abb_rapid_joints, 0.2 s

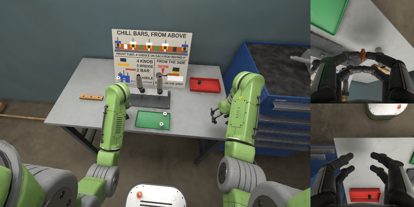R joints 13 -23 89 45 124 142 21, 473 -287 883, 0 0 -100, -1 100 0, 40, tips 18 -28 147, 18 28 147, -18 28 146, -18 -28 146. L joints -3 -8 30 99 121 127 77, 520 236 846, 34 23 -91, -56 83 0, 8, tips 18 13 130, 18 -11 130, -18 -6 129, -18 6 129. Torso joints 669. Base. Head 5 55. Camera 105 6 1505, 57 5 -82, 9 -100 0
T_ROB_R: MoveAbsJ [12.9,-23.2,88.8,44.8,124.5,142.2,20.9], vmax, fine, tool0;
T_ROB_R: g_MoveTo 40.1;
T_ROB_R: Set_thumb [18.4,-28.2,146.7];
T_ROB_R: Set_index [18.4,27.9,146.6];
T_ROB_R: Set_middle [-18.4,27.7,146.3];
T_ROB_R: Set_ring [-18.4,-28.4,146.2];
T_ROB_L: MoveAbsJ [-3.1,-7.9,30.4,99.1,120.6,126.6,76.8], vmax, fine, tool0;
T_ROB_L: g_MoveTo 8.5;
T_ROB_L: Set_thumb [18.3,13.2,130.4];
T_ROB_L: Set_index [18.4,-11.3,130.4];
T_ROB_L: Set_middle [-18.4,-5.8,129.1];
T_ROB_L: Set_ring [-18.4,6.0,129.1];
Set_torso [668.9];
Set_base [0.0,0.0,0.0];
Set_head [4.9,54.9];

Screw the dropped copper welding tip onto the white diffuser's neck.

T_ROB_R: Set_thumb [18.4,-28.3,146.7];
T_ROB_R: Set_index [18.4,28.0,146.5];
T_ROB_R: Set_middle [-18.4,27.8,146.2];
T_ROB_R: Set_ring [-18.4,-28.5,146.2];
T_ROB_L: MoveAbsJ [-6.4,-9.8,29.7,103.8,118.4,120.5,81.8], vmax, fine, tool0;
T_ROB_L: g_MoveTo 0.0;
T_ROB_L: Set_thumb [18.3,6.4,126.3];
T_ROB_L: Set_index [18.4,-0.5,124.3];
T_ROB_L: Set_middle [-18.4,2.2,124.1];
T_ROB_L: Set_ring [-18.4,-2.0,124.1];
Set_base [0.1,0.1,0.0];
Set_head [5.0,54.9];
